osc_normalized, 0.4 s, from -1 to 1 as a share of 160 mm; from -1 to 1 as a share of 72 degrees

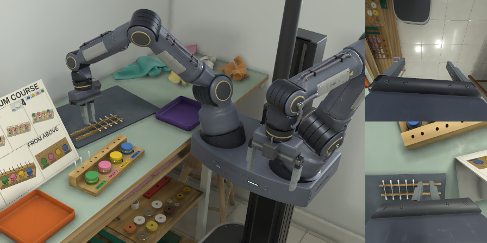R 320 -553 82, 5 23 -97, 100 -4 5, 17. L 396 204 264, 0 0 -100, 0 100 0, 110. Base. Camera 1292 570 977, -69 -50 -52, -61 79 5

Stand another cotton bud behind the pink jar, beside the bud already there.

[-0.215, -0.273, -0.027, 0.219, 0.008, -0.028, 0.69, 0.000, -0.002, 0.000, 0.002, 0.000, 0.000, -1.00, 0.000, 0.000, 0.000]
